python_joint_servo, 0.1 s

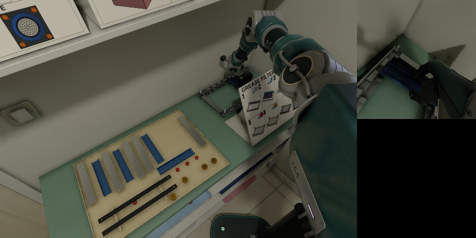R joints 33 87 -119 55 -79 34 -57, 24 -769 894, 0 0 -100, -80 -60 0, 29, tips 14 25 124, 23 69 126, 6 69 125, -10 43 56, -22 42 51. Torso joints 888. Base. Camera 302 147 1649, 9 -65 -76, -100 -5 -7
arm.servo_j([0.583, 1.515, -2.071, 0.963, -1.380, 0.602, -0.990])
arm.gripper.move(0.029)
arm.move_thumb(0.014, 0.025, 0.124)
arm.move_index(0.023, 0.069, 0.126)
arm.move_middle(0.006, 0.069, 0.125)
arm.move_ring(-0.010, 0.043, 0.056)
arm.move_little(-0.022, 0.042, 0.051)
torso.move(0.888)
base.move(0.000, 0.000, 0.000)

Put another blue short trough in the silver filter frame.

arm.servo_j([0.563, 1.487, -2.081, 0.934, -1.347, 0.588, -0.997])
arm.gripper.move(0.015)
arm.move_thumb(0.016, 0.038, 0.121)
arm.move_index(0.023, 0.063, 0.124)
arm.move_middle(0.006, 0.063, 0.123)
arm.move_ring(-0.011, 0.043, 0.055)
